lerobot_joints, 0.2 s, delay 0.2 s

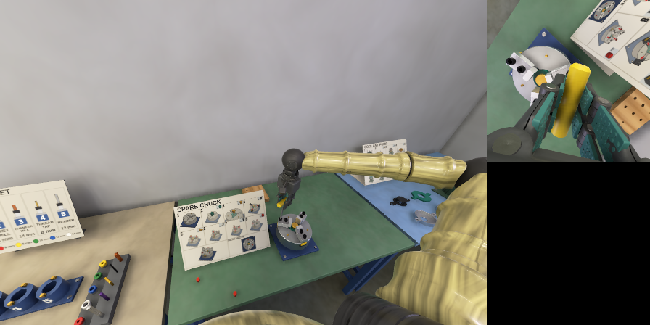R joints 128 80 46 128 91 81 -62, 533 -415 260, 0 1 -100, 96 29 0, 20. Torso joints 788. Base. Camera 131 -36 834, 76 -33 -57, -40 -92 0
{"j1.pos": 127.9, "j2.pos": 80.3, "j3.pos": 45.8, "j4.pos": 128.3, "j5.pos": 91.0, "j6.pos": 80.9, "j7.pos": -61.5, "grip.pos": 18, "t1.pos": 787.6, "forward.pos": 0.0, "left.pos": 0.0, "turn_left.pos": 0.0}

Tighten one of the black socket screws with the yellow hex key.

{"j1.pos": 128.8, "j2.pos": 80.2, "j3.pos": 44.9, "j4.pos": 128.6, "j5.pos": 91.0, "j6.pos": 81.0, "j7.pos": -13.2, "grip.pos": 0, "t1.pos": 787.7, "forward.pos": -0.1, "left.pos": 0.0, "turn_left.pos": 0.0}
